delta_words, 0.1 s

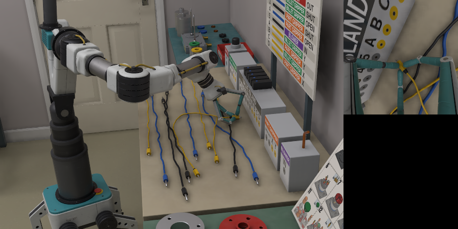R 207 878 1670, 57 82 0, -82 57 -2, 13, tips 0 -11 166, 12 6 168, -12 6 168. Base. Camera 877, -3 45 89, 100 6 0

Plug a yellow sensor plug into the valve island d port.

R up 19 tipaway 0 close 13t500501500i496498498m505499498 B500500500
